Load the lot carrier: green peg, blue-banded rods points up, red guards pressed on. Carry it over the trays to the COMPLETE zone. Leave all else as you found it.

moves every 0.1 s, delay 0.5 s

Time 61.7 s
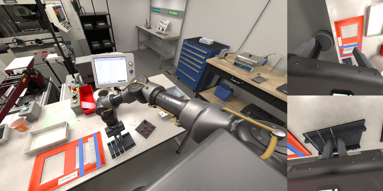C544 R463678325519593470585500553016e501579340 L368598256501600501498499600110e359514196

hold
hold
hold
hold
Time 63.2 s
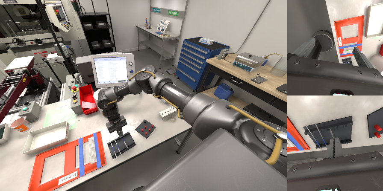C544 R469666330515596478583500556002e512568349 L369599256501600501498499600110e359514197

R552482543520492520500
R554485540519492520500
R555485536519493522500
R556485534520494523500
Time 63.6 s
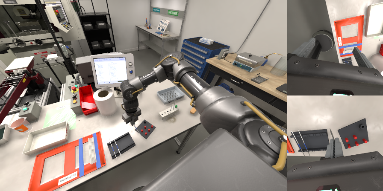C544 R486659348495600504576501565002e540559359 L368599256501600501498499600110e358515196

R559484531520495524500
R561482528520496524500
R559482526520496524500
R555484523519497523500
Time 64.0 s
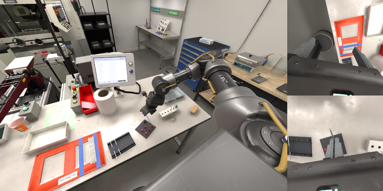C544 R506652364469591527568501574002e581559357 L368598256501600501498499600110e359514196

R547490519516497520500
R536496514512497515500
R523507509508498510500
R513516505504499506500
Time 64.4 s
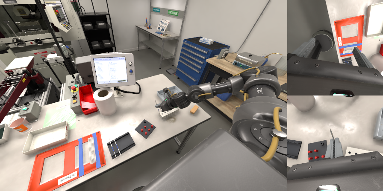C544 R528646376443569544562501578002e621565334 L368598256501600501498499600110e358514196

R505521501
R501520500
R498513499
hold
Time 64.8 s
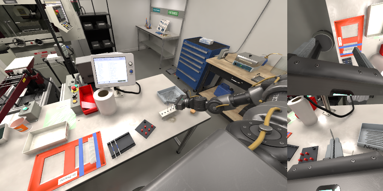C544 R547642383427542554559500580002e631565323 L368598256501600501498499600110e358514196

R500502499500500500500
hold
hold
hold
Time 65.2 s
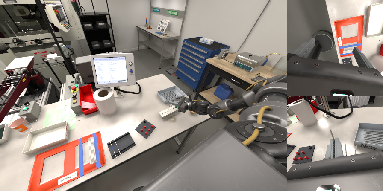C544 R550648385425536555559500581002e628569326 L368598256500600501498499600110e359514196

R499501501
R499503501
R499504501
R500505501
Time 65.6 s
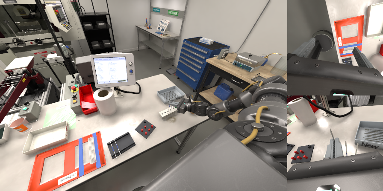C544 R550650384424536555559500581002e627571327 L368598256500600501498499600110e359514196

R500506501
R500507500
R500507499
R500506499
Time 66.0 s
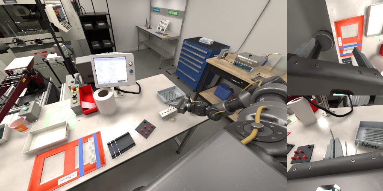C544 R550650385424536555559500581002e627571327 L368598256500600501498499600110e359514196

R500506500
R500506500
R500506500
R500506500
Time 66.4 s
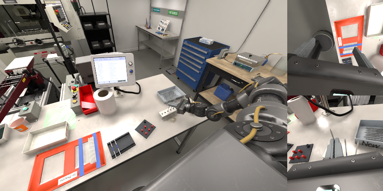C544 R550653385424536555559500581002e625572328 L368598256500600501498499600110e359514196

R500506500
R500506499
R500506499
R500506500
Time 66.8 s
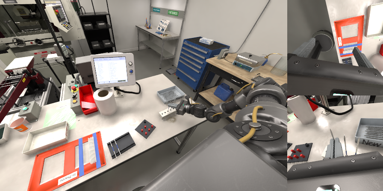C544 R550655385424536555559500581002e624574329 L368598256500600501498499600110e359514196

R500505500
hold
hold
R500501500500500500515
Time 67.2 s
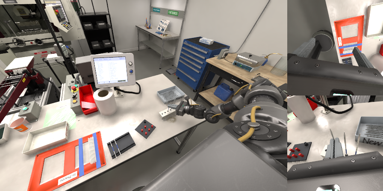C544 R550657385424536555559500581002e623576329 L368598256500600501498499600110e359514196

R500502500500500500514
hold
hold
hold
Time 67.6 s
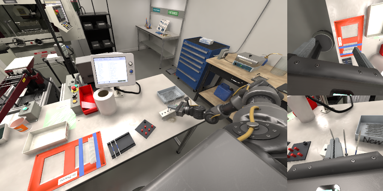C544 R550659385424536555559500581002e622577330 L368598256500600501498499600110e359514196

R501499498
R510496488499500499500
R515493478497500497500
R494490474492502490500
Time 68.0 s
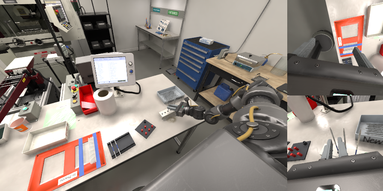C544 R550659385424536555559500581016e622578330 L368598256500600501498499600110e359514196

R461489477487503484500
R437489479484502479500
R430491480483501478500
R430493480483502478500e456497543
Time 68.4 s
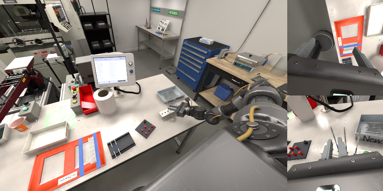C544 R552659382425537555559500581016e623577329 L368598256501600501498499600110e359514196

R433496479482503478500e431492559
R437500477482504478500
R441502474482506478500
R440504469482507478500
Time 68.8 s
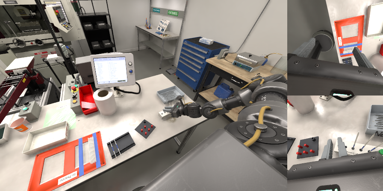C544 R537655374437560549562501579016e626569328 L368598256500600501498499600110e358514197

R440504464481508478500e366479532
R440507458480509478500
R442510453479510479500
R445512449479510480500
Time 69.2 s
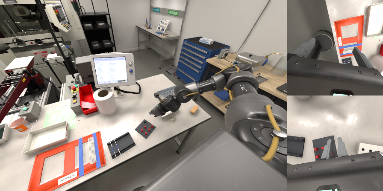C544 R512654365458584534564502576016e603567347 L368598256500600501498499600110e358514196

R447512449479510482500
R448512450479509483500e413508470
R449513452480509485500e419510465
R455512459483508487500e433513463
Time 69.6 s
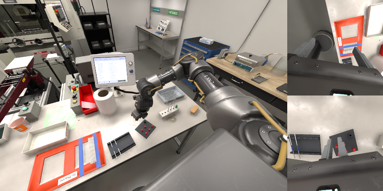C544 R490656351485598515572501569016e557560361 L368598256500600501498499600110e359514196

R465513467486506490500e449520466
R479513481491504495500e469516477
R490517491495502498500
R498512498
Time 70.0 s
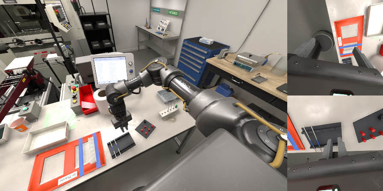C544 R470661333509599487580500560016e520564354 L368598256500600501498499600110e359515196

hold
R500501500
hold
hold
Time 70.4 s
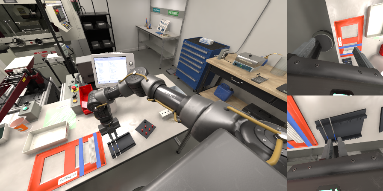C544 R458665322519594470585500553016e500569341 L369598256501600501498499600110e360514197

R501510500
R501521500
R501527500
R500523500
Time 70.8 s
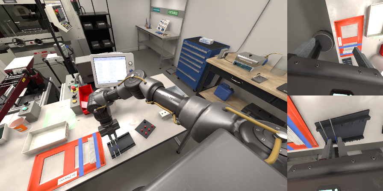C544 R457668321519593470585500553016e497571339 L368598256500600501498499600110e359514196

R500515500
R500509500
hold
R500501500
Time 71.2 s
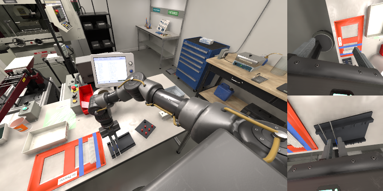C544 R457673321519593470585500553016e497574338 L368598256500600501498499600110e359514196

hold
R500500500500500500484
hold
hold
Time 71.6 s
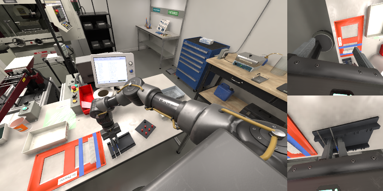C544 R457678321519593470585500553016e496579336 L368598256501600501498499600110e359514196

hold
hold
hold
hold
hold
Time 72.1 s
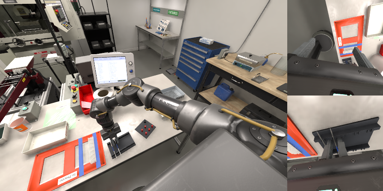C544 R457678321519593470585500553015e495579336 L368598256500600501498499600110e359514196

R500483500
R502467502501499501500
R513457515507497504500
R529461529512495508500
R542469541517493512500
R549479545519491515500
